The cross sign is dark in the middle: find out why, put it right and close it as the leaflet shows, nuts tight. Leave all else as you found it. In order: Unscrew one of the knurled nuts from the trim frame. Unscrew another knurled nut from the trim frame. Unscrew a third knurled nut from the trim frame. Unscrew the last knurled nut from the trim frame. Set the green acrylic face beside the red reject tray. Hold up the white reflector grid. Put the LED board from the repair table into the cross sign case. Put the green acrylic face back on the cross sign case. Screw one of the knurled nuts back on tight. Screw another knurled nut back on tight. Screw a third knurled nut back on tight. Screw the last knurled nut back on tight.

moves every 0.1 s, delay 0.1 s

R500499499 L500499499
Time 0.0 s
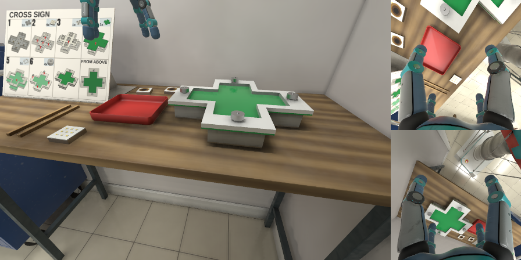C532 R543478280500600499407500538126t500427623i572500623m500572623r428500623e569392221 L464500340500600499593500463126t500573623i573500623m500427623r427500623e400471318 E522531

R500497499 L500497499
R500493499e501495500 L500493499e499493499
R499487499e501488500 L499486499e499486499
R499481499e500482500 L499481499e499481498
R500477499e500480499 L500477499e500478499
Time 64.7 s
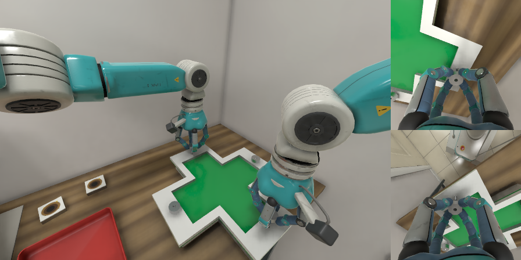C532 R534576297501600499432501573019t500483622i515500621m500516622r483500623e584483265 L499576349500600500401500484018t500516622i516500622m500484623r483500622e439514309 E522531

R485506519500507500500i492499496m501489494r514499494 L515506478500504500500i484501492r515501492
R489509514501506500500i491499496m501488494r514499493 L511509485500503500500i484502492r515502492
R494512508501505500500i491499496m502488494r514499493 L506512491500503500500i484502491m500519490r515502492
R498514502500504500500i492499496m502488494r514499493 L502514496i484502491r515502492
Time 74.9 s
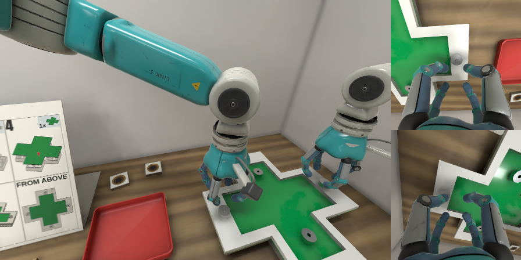C532 R577572317500600500407500537042t500473623i527500623m500528623r472500623e599484258 L514573304500600500432500427042t500528623i527500623m500472623r472500623e447493317 E522531

R512499502500532500500 L502498490500530500500
R508499501500523500500 L502499492500522500500
R504498500500512500500 L501499495500512500500
R501499499500504500500
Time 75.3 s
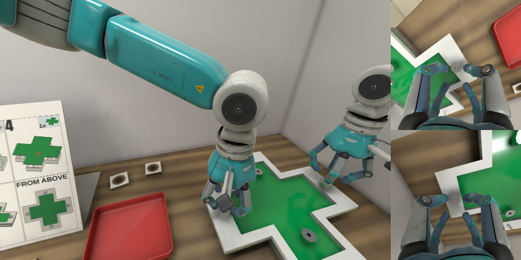C532 R581573318500600500431500573042t500473623i527500623m500528623r472500623e600485257 L515573301500600500409500459042t500528623i527500623m500472623r472500623e449491317 E522531

hold
hold
hold
R499508500 L499508500
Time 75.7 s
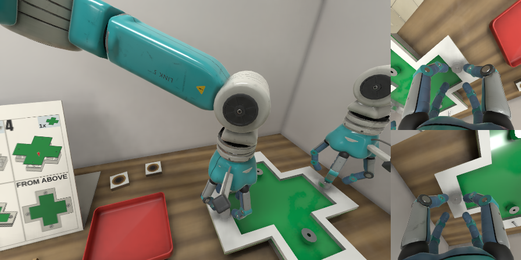C532 R581573318500600500432500574042t500473623i527500623m500528623r472500623e600485257 L515573300500600500408500460042t500528623i527500623m500472623r472500623e449491317 E522531

R500518500 L499517500
R500521500 L499520500
R500517501 L499516499
R500509500 L499508499
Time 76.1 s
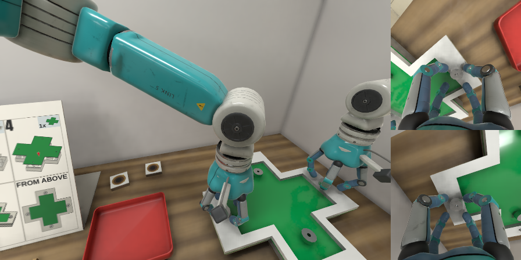C532 R582581319500600500432500573042t500473623i527500623m500528623r472500623e596491258 L514581301500600500408500460042t500528623i527500623m500472623r472500623e450496315 E522531

L499502499
hold
hold
Rt500504500i497500501m500495500r504500500 Lt500496500i496500500m500504500r503500500
Rt500512500i489500501m500488500r512500500 Lt500488500i488500500m500512500r511500500
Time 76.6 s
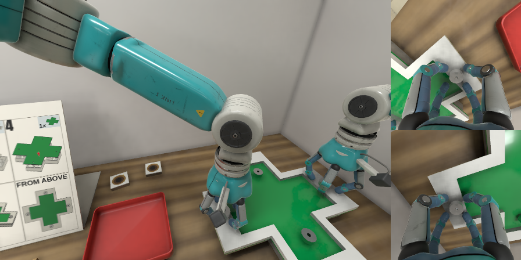C532 R582582319500600500432500573040t500473623i527500623m500527623r473500623e595492258 L514582301500600500408500460040t500527623i527500623m500473623r472500623e450496315 E522531

Rt500508500i493500500m500493500r507500500 Lr511500500
Rt500505498i492500497m500492497r508500497 Lt500498499i497500499m500503499r503500499
Rt500505497i490500495m500490495r509500496 Lt500496497i493500496m500507496r507500497
Rt500507497i490500496m500489496r510500496 Lt500491495i487500493m500512493r512500494
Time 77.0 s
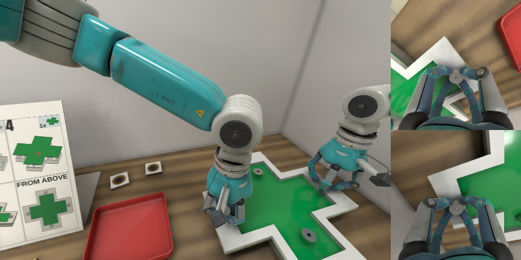C532 R581582319500600500432500573022t500482622i518500622m500518622r483500621e595492258 L514582301500600500408500460024t500520623i519500622m500482622r481500622e450496315 E522531

Rt500507498i490500496m500490496r509500497 Lt500489495i486500493m500513494r513500494
Rt500507498i489500496m500489496r509500497 Lt500492497i490500496m500507497r508500497
Rt500508497i488500495m500487495r510500496
Rt500508496i487500494m500487494r511500495 Lm500507497
Li490500495r508500496
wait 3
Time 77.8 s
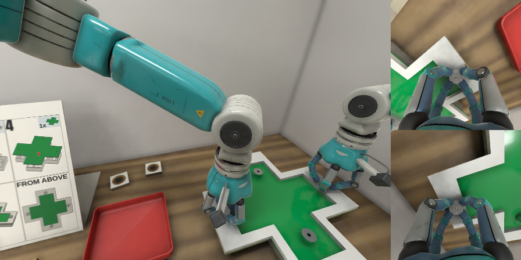C532 R581582319500600500432500573019t500484622i517500622m500516623r484500622e595492258 L514582301500600500408500460020t500519622i517500622m500484621r483500621e450496315 E522531

R500498499500496500500 L500498499500496500500t500492496i489500495m500508496r509500496
R500498499500476500500 L500498500500476500500t500491495i488500494m500510495r511500494
R500498499500456500500 L500498500500456500500t500492496i490500495m500508496r509500496
R500498499501446500500 L499497500500446500500
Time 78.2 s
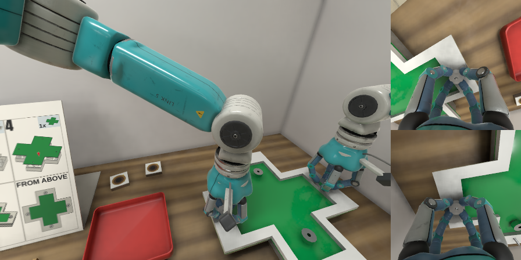C532 R581582319500600500412500547019t500484622i517500622m500517623r484500622e595492258 L514582301500600500426500432020t500518622i517500622m500485621r484500621e449498315 E522531

R500498499501444500500 L499498501500444500500t500491496i488501494m500510495r510501495
R500498499500444499500 L499498501501444500500t500492496i490501495m500508496r509501495
R500498499500444499500 L499498501501443500500i490501495
R500499499500444500500t500509495i486500493m501485492r513500493 L499498501500443500500t500491495i488501494m500509495r510501494e492516494
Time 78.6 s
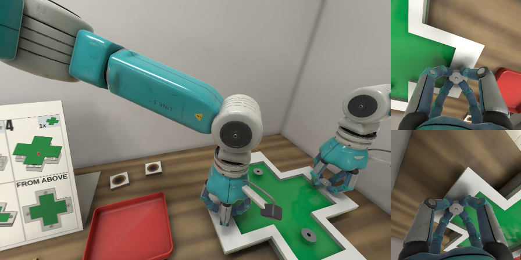C532 R581582319500600500406500467019t500484622i517500622m500517623r484500622e595493257 L514582301500600500500500400020t500519622i517500622m500485621r483500621e447503313 E522531

R500499499501444500500t500510495i484500492m501483491r515500492 L498498501500444500500t500489495i486501493m500511495r512501494
R501498499501443500500t500512494i483500491m501481489r517500491 L498498501501444500500i486501493m500512494r513501493
R501498499500443499500 L498498501501444500500r513501493
R501499499500444499500 L498498500501443500500i486501493r513501493
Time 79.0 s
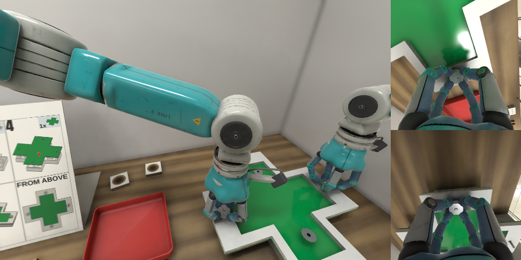C532 R581582319500600500461500408019t500484622i516500622m500516622r484500622e595493257 L514582301500600500574500433019t500519622i516500621m500485620r483500621e444510311 E522531

R501498499501444500500m501482490 L498498500500443500500
R501498499501444500500 L498498500500444500500
R501499499500444499500 L498498500501444500500e495518489
R501498499500444499500 L498498500501444500500t500489494i487501493r514501493
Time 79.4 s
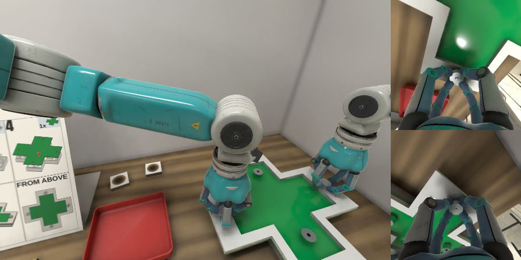C532 R581582319500600500542500409019t500484622i516500622m500516622r484500622e596494257 L514582300501600500600499510019t500518622i516500621m500485621r483500621e442517307 E522531

R501498499500444500500 L498498500500444500500i487501493r514501493
R501499500501444500500 L498498500500443501500i487502493r514501493
R501499500501444499500 L498498500500443501500i487502494r514502493
R501498500501444499500 L498498500500444500500t500489495i487502494r514502493e499519482
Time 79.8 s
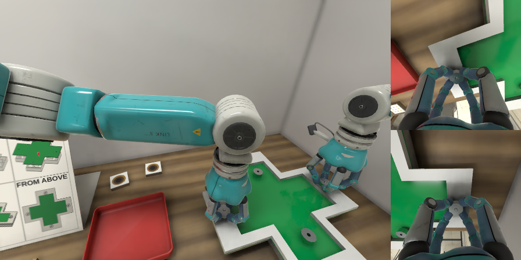C532 R581582319500600500595500469019t500484622i516500622m500516622r484500622e596494257 L514582300500600500560500580019t500518622i516500621m500485621r483500621e441524301 E522531

R501499500500443499500 L498498500500444500500i487502494r514502493
R501499500500443500500 L498499500500444501500i487502493r514502492e501513486
R501499500500444500500 L498499500500443501500i487502493r515502492e501507493
R500499500501444500500 L499499500501443501500i487502493m500513493r515502492e500502499
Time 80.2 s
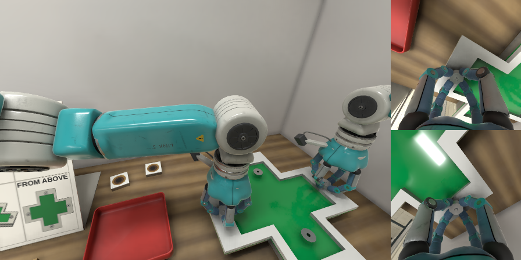C532 R581582319499600500587501550019t500484622i517500622m500516622r485500622e596494257 L514582300500600499481501598019t500517622i516500622m500485621r483500621e441530295 E522531

R500499500501444499500 L499499500501444500500t500490495i487502493r514502492e500500500
R500499500500444499500 L499499501500444500500i487502493r514502492
R500499500500448500500 L499499501500448500500i487502493r514502493
R500499499500467500500 L498499500500467500500i486502493r513502493
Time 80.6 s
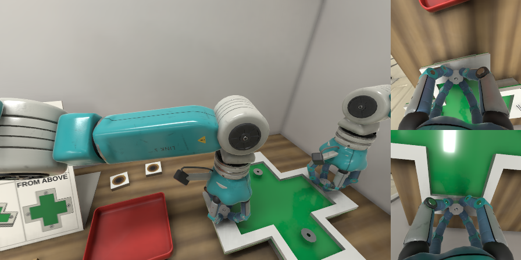C532 R581582319500600500524500597019t500484622i517500622m500516622r485500622e596495257 L515582300500600500416500554019t500517622i517500622m500484621r484500620e442532292 E522531

R500499499500487500500t500510495i486500493m501485492r513500493 L498499500i486502493r513502493
Rt500508496i487500494m501487494r511500494 L498499500500498501500i486502493r513502493
Rt500510495i485500493m501485492r513500493 Li486502493r513502493
Rt500509496i487500494m501486493r511500494 Li486502493r513502493
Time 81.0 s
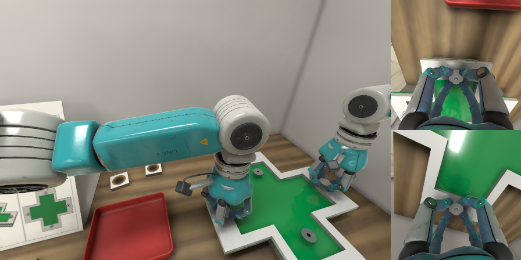C532 R581582319500600500512500599019t500484622i517500622m500516622r485500622e596495257 L514582300500600500410500544019t500517622i516500622m500484621r484500620e442533291 E522531

Rt500510495i485500493m501484492r513500493 L500499499500500500500i486502493r513502493
Rm501484492 Li486502493r513501493
Rm501485492 Li486502493r513501493
Rm501485492 Li486502493r513501493
Rt500509496i487500494m501487494r511500495 Lt500492496i488501494m500512494r511501495
Rt500504499i494500498m500494498r505500498 L499498500500501500500t500496499i495501498m500505498r505501498
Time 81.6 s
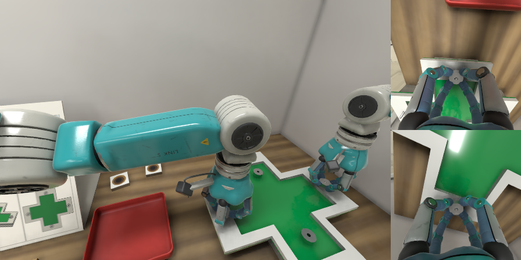C532 R581582319500600500512500599019t500484622i517500622m500516622r485500621e596495256 L515582300500600500410500544019t500517622i516500622m500485621r484500620e443533291 E522531

R500499499500502500500t500499500i501500500m500501500r499500500 L498498501500503500500t500501500i501500500m500499500r499500500
R500499500500520500500t500498500i502500500m500502500r498500500 L497499501500519500500t500502500i502500500m500498500r498500500
R499499500500541500500t500497500i503500500m500503500r497500500 L498499500501540500500t500503500i503500500m500498500r497500500
R499499500500553500500t500496500i503500500m500504500r496500500 L499499500501552500500m500499500
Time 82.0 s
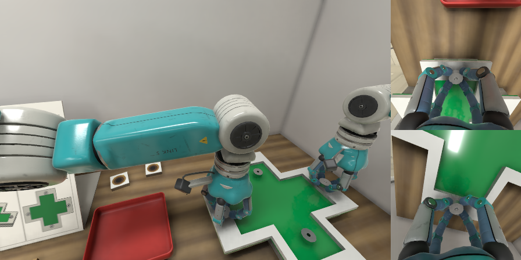C532 R582582319500600500532500595023t500482623i520500623m500518623r483500622e596495257 L514582300500600500420500560024t500519622i519500622m500481622r482500621e442530294 E522531

R499498499500555500500t500495500i505500500m500505500r495500501 L499499499500555500500t500502500
R499498499500556500500t500495500i504500500r495500501 L500498499500555500500m500501499r501500500
R500498499500556500500t500497500m500503500 L500498499500555500500r501500500
R500498500500556500500 L500498499500555501500
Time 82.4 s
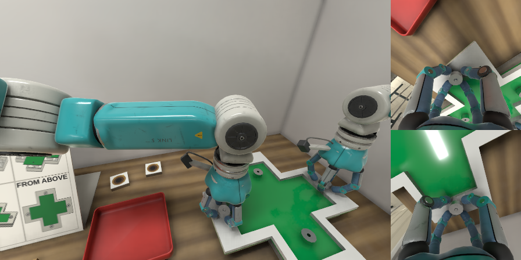C532 R581582319500600500591500541034t500476623i524500623m500523623r478500623e596495257 L514582300500600500489500599028t500521622i520500622m500480621r480500621e441523302 E522531

R500498500500556500500r498500500 L500498499500555501500
R499498499500556500500 L500499499500555500500
R499499499500556500500 L500499499499555500500t500501501i502500501m500498501r498500501
R500499499500556500500 L500498499500555500500t500501500i502500500
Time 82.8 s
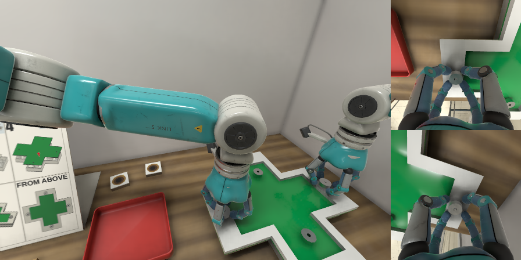C532 R581582319500600500592500461035t500476623i525500623m500524623r476500623e596494257 L514582300500600500565500576027t500522622i520500622m500481621r481500621e443515307 E522531

R500499499500556500500 L499498500500555500500i502500500
R500498499500556500500 L499498499500555500500t500501500i502500500m500498501r498500501
R499498499500556500500 L500498499500554500500t500502501i502500501m500497501r497500501e504489506
R499498499500556500500 L500499498500554500500m500497501
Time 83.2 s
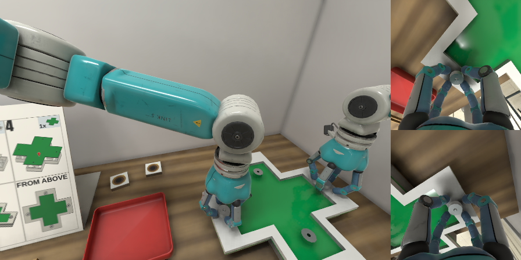C532 R581582319500600500533500406035t500476623i525500623m500524623r475500623e596494256 L514582300500600500600500505031t500523622i523500622m500478622r478500622e444509311 E522531

R500498499500556500500 L500499499500555500500
R500498500500556500500 L500498499500555500500i501500500r498500500
R500499499500556500500 L500498499500555500500
R499499499500556500500 L500499499500555500500
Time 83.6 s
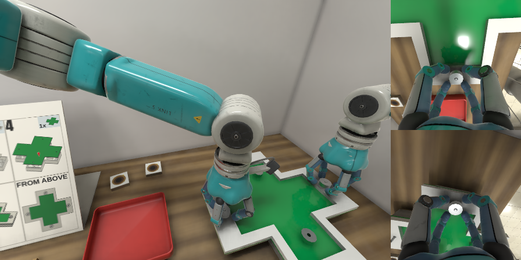C532 R581582319500600500453500412035t500476623i525500623m500524623r475500623e596494257 L514582300500600500573500431034t500524623i524500623m500476623r476500623e447503313 E522531

R500498499500556500500 L500499499500555500500m500499500
R499498499500557500500e498497503 L500498499500555501500
R500498499500557500500 L500498499500555500500
R499498500500556501500 L500498499500555500500
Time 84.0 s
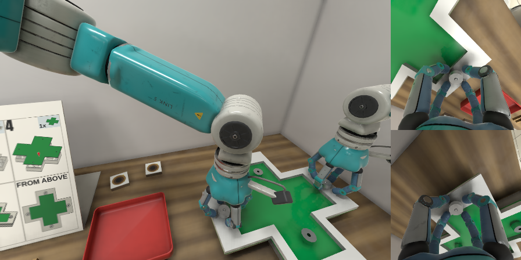C532 R581582319500600500403500476035t500476623i525500623m500524623r475500623e596493257 L514582300500600500500500400035t500524623i525500623m500475623r475500623e450497315 E522531

R500499499500556501500 L499499499500555500500
R500499499500556500500 L500499499500555500500
R500499499500554500500 L500499499500553500500
R499498499500537500500 L500498499500537500500
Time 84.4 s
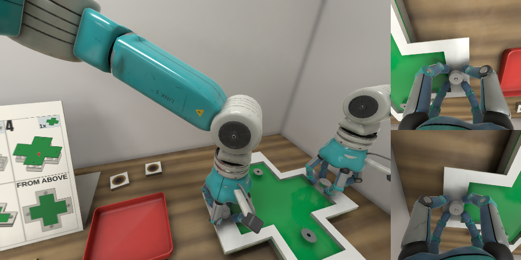C532 R581582319500600500417500555035t500476623i525500623m500524623r475500623e596493257 L514582300500600500427500432035t500524623i525500623m500475623r475500623e452493316 E522531

R499498499500516500500
L500499499500503500500
hold
L499499499
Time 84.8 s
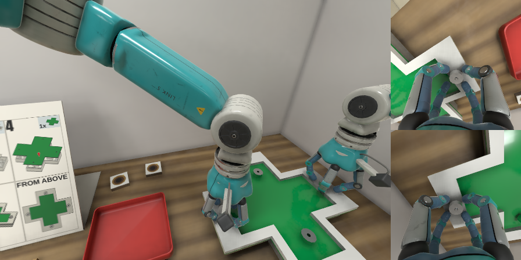C532 R581582319500600500432500574035t500476623i525500623m500524623r475500623e596493257 L514582300500600500413500450035t500524623i525500623m500475623r475500623e453492316 E522531

Rt500502500i498500500m500498500r501500500 Lt500497500i498500500m500502500r502500500
Rt500504500i496500500m500496500r509500500 Lt500495500i495500500m500504500r509500500
R500499499500499500500t500504500r506500500 L500498499500499500500t500495500m500504500r504500500
Rt500504500i496500500m500496500r504500500 Lt500495500i495500500m500505500r504500500
R500498499500499500500t500504500i496500500m500496500r504500500 L500498499500499500500t500496500i495500500m500505500r504500500
